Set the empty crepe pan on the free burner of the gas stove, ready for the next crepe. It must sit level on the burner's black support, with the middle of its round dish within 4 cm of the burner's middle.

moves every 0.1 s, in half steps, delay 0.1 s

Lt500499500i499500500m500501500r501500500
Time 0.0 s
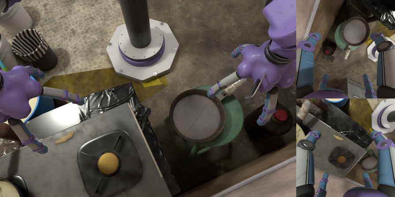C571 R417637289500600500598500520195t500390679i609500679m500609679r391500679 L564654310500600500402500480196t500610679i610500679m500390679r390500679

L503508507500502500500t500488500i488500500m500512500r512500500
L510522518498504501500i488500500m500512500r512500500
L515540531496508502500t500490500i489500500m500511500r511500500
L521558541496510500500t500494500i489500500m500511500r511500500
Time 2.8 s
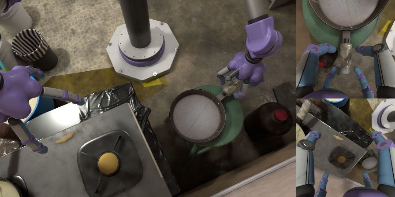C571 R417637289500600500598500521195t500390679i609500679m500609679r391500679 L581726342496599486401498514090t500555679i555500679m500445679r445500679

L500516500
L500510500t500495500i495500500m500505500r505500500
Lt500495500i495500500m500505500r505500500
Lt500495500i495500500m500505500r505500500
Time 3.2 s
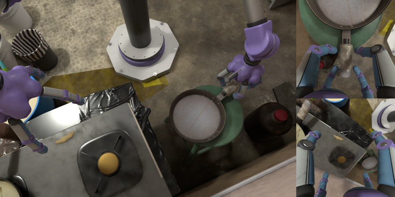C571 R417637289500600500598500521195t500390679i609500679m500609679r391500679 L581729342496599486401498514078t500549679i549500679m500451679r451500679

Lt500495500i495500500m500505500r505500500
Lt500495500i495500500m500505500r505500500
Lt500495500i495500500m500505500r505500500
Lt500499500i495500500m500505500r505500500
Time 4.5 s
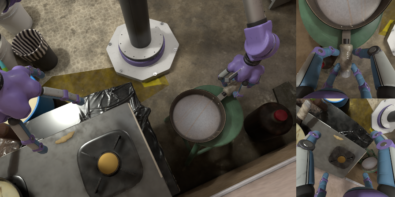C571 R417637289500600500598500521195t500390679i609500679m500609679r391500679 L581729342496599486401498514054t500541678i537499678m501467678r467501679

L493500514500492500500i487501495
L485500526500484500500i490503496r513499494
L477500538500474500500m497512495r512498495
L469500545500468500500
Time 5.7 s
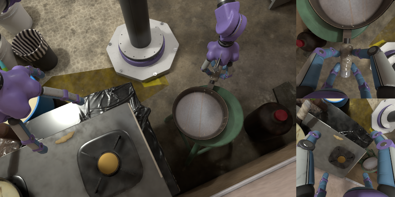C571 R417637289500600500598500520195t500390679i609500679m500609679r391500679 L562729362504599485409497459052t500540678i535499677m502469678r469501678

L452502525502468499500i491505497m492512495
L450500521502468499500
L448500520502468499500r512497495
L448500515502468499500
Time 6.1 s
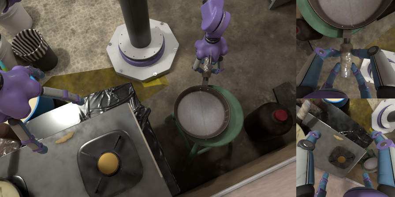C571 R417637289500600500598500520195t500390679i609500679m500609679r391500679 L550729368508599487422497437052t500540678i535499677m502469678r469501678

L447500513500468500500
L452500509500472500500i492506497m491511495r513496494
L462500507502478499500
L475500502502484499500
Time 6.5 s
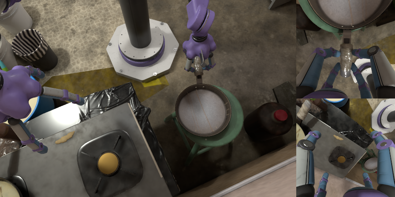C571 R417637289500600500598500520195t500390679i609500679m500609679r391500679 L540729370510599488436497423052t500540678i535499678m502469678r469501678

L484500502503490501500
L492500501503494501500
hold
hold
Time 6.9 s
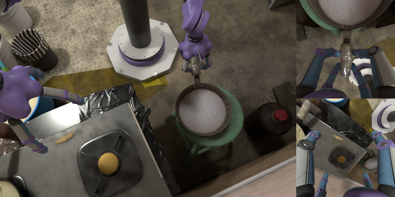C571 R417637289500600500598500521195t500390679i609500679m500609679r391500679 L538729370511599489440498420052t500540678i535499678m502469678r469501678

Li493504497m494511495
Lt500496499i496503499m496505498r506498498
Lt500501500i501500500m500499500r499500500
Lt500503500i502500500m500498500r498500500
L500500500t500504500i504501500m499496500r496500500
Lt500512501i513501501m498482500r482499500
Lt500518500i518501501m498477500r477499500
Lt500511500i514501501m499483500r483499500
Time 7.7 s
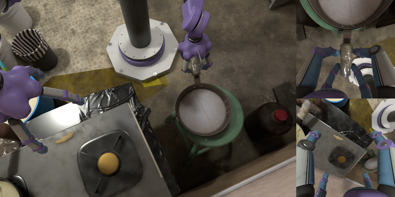C571 R417637289500600500598500521195t500390679i609500679m500609679r391500679 L538729370511599489440498420065t500547678i541499678m502462678r462501679

Lt500501500r493499500
hold
hold
L500490500m499500500
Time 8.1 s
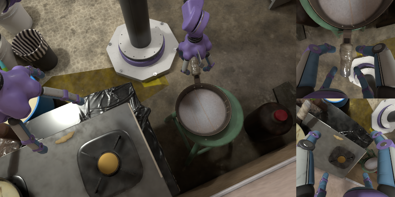C571 R417637289500600500598500520195t500390679i609500679m500609679r391500679 L538729370511599490440498420091t500555679i554500679m501445678r445500679

L500474500
L504456494496502502500
L514440486494508502500t500499500i499500500r501500500
L526440474490516506500t500488500i488500500m500511500r512500500
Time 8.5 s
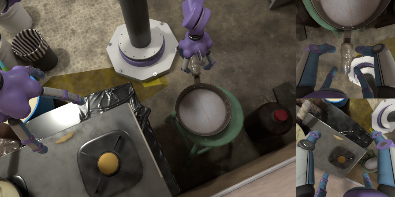C571 R417637289500600500598500520195t500390679i609500679m500609679r391500679 L538724370510599488440497420090t500555679i555500679m500445678r445500679

L534454466484522509500
L537472465483526511500t500488500i488500500m500511500r512500500
L537484463481528512500t500490500i489500500m500511500r511500500
L537494463479528513500t500495500i495500500m500510500r505500500
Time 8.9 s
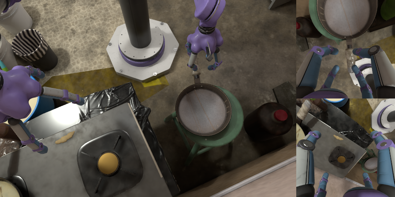C571 R417637289500600500598500520195t500390679i609500679m500609679r391500679 L544714363502597478429486431068t500542679i543500679m500455679r457500679

L536500467479528513500t500496500i495500500m500505500r505500500
L534504466479528511500t500499500i498500500m500501500r502500500
L534510466479528511500t500494498i491500497m500506497r509500497
L534516468481528512500t500499499i498500499m500501499r502500499
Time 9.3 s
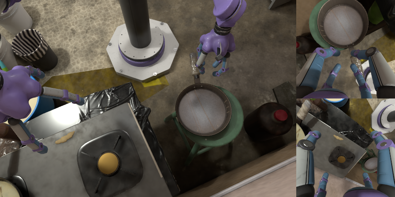C571 R417637289500600500598500520195t500390679i609500679m500609679r391500679 L551713355488593465418470450053t500536679i536500679m500463679r464500679

L536518467481528512500t500496498i493500497m500507498r506500497
L533522469480526510500t500493498i490500496m500510497r510500496
L527524476484520509500t500492498i489500496m500511496r511500496
L519524483490514506500t500505502i507500503m500495503r493500503
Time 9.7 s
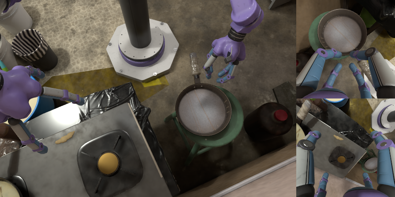C571 R417637289500600500598500521195t500390679i609500679m500609679r391500679 L558717347471585456413457475036t500528676i526500675m500473675r474500675

L513522490493508503500t500508503
L505518496496504502500m500491504
hold
hold
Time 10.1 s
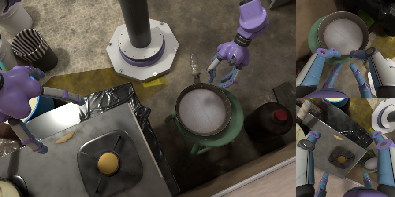C571 R417637289500600500598500521195t500390679i609500679m500609679r391500679 L560721345466582454413454482048t500534679i533500678m500467679r466500678

hold
L498512494
L494526490
L491540484
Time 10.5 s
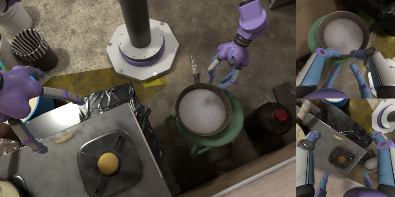C571 R417637289500600500598500520195t500390679i609500679m500609679r391500679 L560722345466582454413454482050t500535679i534500679m500465679r465500678

L492550486t500495500i496500500m500505500r504500500
L494544485
L495532489t500495500i495500500m500506500r504500500
L497522493t500495500i495500500m500506500r504500500
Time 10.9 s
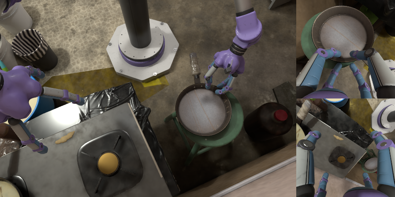C571 R417637289500600500598500521195t500390679i609500679m500609679r391500679 L558732342466582453413454482043t500531679i532500679m500469679r468500679

L498516496t500495500i495500500m500506500r504500500
Lt500495500i495500500m500506499r504500500
Lt500495500i495500500m500506499r505500500
Lt500495500i495500500m500505500r505500500
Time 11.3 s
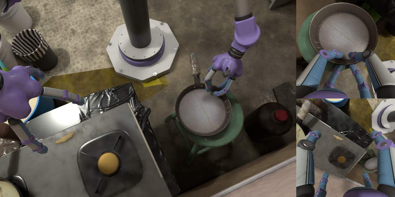C571 R417637289500600500598500521195t500390679i609500679m500609679r391500679 L558735341466582453413454482030t500525679i526500679m500476679r472500679

Lt500495500i495500500m500502500r505500500
Lt500495500i495500500m500499500r505500500
Lt500495500i494500500r505500500
Lt500495500i494500500r505500500
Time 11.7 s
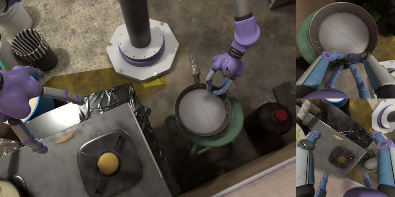C571 R417637289500600500598500521195t500390679i609500679m500609679r391500679 L558735341466582454413454482021t500518679i521500679m500478679r478500679

Lt500495500i494500500r500501500
Lt500495500i494500500
Lt500495500i494500500
Lt500495500i493500499
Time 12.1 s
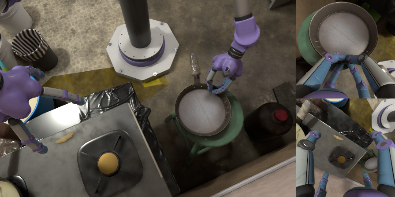C571 R417637289500600500598500521195t500390679i609500679m500609679r391500679 L558735341466582454413454482016t500512679i514500680m500477679r480500679

Lt500498499i496501498m500502499r502500499
Lt500494495i489501493m500510495r510500495
Lt500488492i481502487m500518490r519500490
Lt500488492i481502487m500517491r518500490
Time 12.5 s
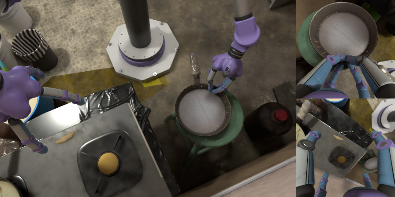C571 R417637289500600500598500520195t500390679i609500679m500609679r391500679 L558735341466582454413454482010t500509679i511498679m500479678r481500678

Lt500486492i479502486m502517491r517502490
Lr515504491
Lt500486491
Lm504515491r514505491
hold
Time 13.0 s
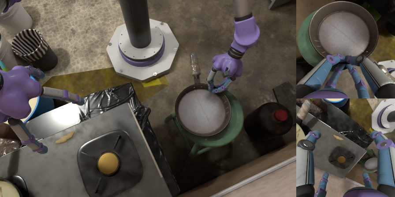C571 R417637289500600500598500520195t500390679i609500679m500609679r391500679 L558735341467582454413454482005t500509678i510498679m498484676r486497676

hold
hold
Lm505514492r514506492
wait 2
L500488500
L500476500t500485490r513507492
L498458501
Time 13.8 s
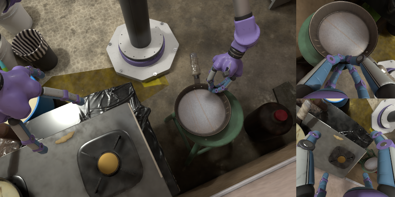C571 R417637289500600500598500521195t500390679i609500679m500609679r391500679 L557734340467582454413455482005t500509678i510499679m498484676r486497676

L498442501t500482489i476501484m505515491r515508491
L497434499t500481488i473501481m504518489r518508488
L498430496t500480486i470500478m501522485r523503484
L496438495497502503500t500480486
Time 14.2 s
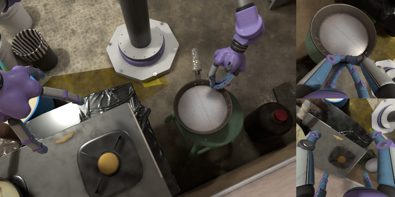C571 R417637289500600500598500520195t500390679i609500679m500609679r391500679 L557720340468583454412455481005t500509678i510500679m499485676r487496676

L496454495m501523485
L497474497r521505486
hold
L498496501
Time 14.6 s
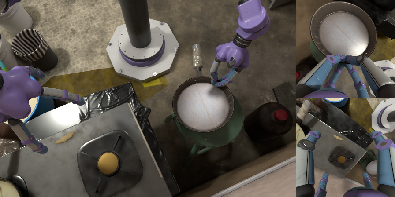C571 R417637289500600500598500520195t500390679i609500679m500609679r391500679 L556714340467582454413455482005t500509678i510499679m499485676r488495675

hold
Rt500502500i498500500m500498500r502500500 Lr520506486
R503502503498496501500t500512500i488500500m500488500r512500500 L500486500
R509502505494492500500 L497470497499500503500i470500478
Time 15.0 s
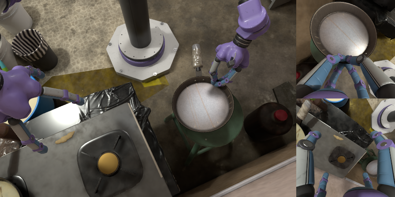C571 R417637289500600500598500521195t500392679i607500679m500607679r393500679 L556713340467582454413455482005t500509678i510500679m499485676r488495675

R512504508490486502500t500509499i490500499m500490499r510500499 L491448493500502504500r521505485
R517508510486482504500t500506500i490500500m500490500r510500500 L481434486
R523510514484478504500t500505500i489500500m500489500r511500500 L466424475500504504500
R524510516482474503500t500506500i488500500m500488500r512500500 L451422466500506506500
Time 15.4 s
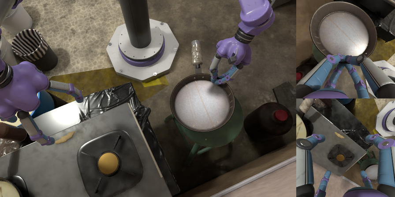C571 R421639291499599490594505534163t500407679i590500679m500590679r410500679 L552700337465582455413454484005t500509678i510500679m499485676r488495675

R526512515480472504500t500507500i489500500m500489500r511500500 L441426457503508507500m501522485
R524512516481472506500t500508500i488500500m500488500r512500500 L435432454503510507500
R526512515480474504500t500508500i488500500m500488500r512500500 L430438451501510508500
R526512515482474503500t500508500i488500500m500488500r512500500 L427444450502510510500
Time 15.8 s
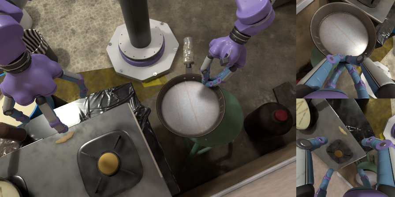C571 R426640294498597477586513550142t500415679i577500679m500577679r423500679 L540687329460582459414451487005t500509678i510500679m499485676r488495675

R527512517482472503500t500509500i488500500m500488500r512500500 L426448447504510509500
R526512515480472504500t500510500i488500500m500488500r512500500 L425454445503510507500
R524512516480474504500t500509500i488500500m500488500r512500500 L421458446500510506500
R524512516480474504500t500511500i488500500m500488500r512500500 L421462446500510506500
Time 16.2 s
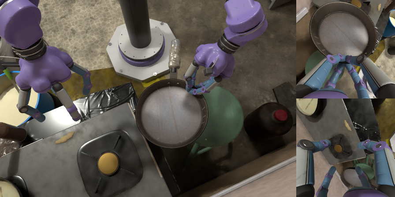C571 R431643297502593464573523564115t500427679i562500679m500562679r438500679 L524677318453581464415448492005t500509678i510500679m499485675r488495675

R524512516480472504500t500512500i488500500m500488500r512500500 L420466444501510508500
R525512518480472504500t500512500i488500500m500488500r512500500 L420468443503512507500
R526512515479472502500t500512500i488500500m500488500r512500500 L418472443502512506500
R526512515481472501500t500512500i487500500m500487500r513500500 L420474443500510504500
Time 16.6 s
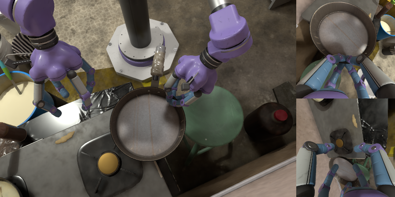C571 R437645300507587452558536573086t500442679i547500679m500547679r453500679 L506670305447579469417444498005t500509678i510500679m499485675r488495675

R521512515484476502500t500513500i489500500m500489500r511500500 L418478443499510503500
R518510512486480502500t500513500i494500500m500494500r506500500 L420478443499512503500
R512506508487484501500t500513500i497500500m500497500r503500500 L426482448499510503500
R509504505492490501500t500503499i493500498m500493498r507500498 L439488458498508501500
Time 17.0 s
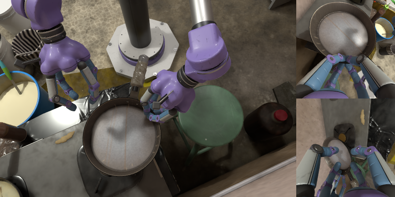C571 R442648302515581443543546577055t500461679i536500679m500536679r464500679 L487666292444579475418443506005t500509678i510500679m499485675r488495675

R506502504496494500500t500501500i499500500m500499500r501500500 L455494469498506501500
Rt500503500 L471496477
L486496488
Ri501500500m500501500r499500500 L497498497499500503500
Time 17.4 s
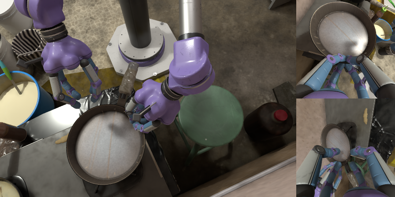C571 R443648303516580442541548577050t500464679i534500679m500534679r466500679 L480665287443579476418444509005t500509678i510500679m499485675r488495675

hold
hold
hold
hold
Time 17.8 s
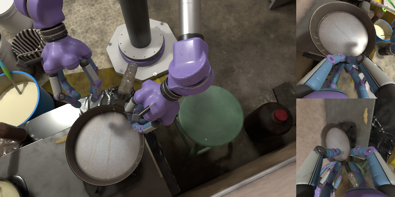C571 R443648303517580442541548577049t500466679i534500679m500534679r466500679 L480665287443579476418444509005t500509678i510500679m499485675r488495675

hold
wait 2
R500512496
R501524491
R503538486499500498500
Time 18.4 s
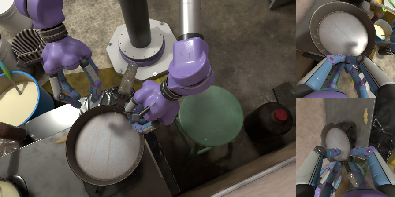C571 R443649302517580442541548578049t500466679i534500679m500534679r466500679 L480665287443579476418444509005t500509678i510500679m499485675r488495675

R506548484
R506552484
R506550484
R505540487
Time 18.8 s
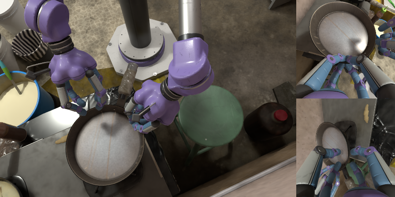C571 R444660299517580442542548578049t500466679i534500679m500534679r466500679 L480665287443579476418444509005t500509678i510500679m499485675r488495675

R504530490t500505500i495500500m500495500r505500500
R501520493
R501514497t500505500i495500500m500495500r505500500
Rt500505500i495500500m500495500r505500500
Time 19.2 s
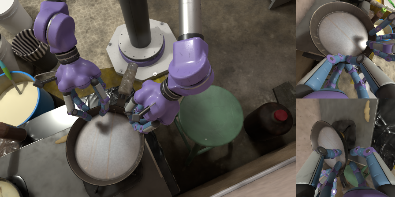C571 R445665296517580442542548577042t500469679i531500679m500531679r469500679 L480665287443579476418444509005t500509678i510500679m499485675r488495675

Rt500505500i495500500m500495500r505500500
R500500500t500505500i495500500m500494500r505500500
Rt500505500i494500500m500494500r506500500
Rt500505500i494500500m500494500r506500500
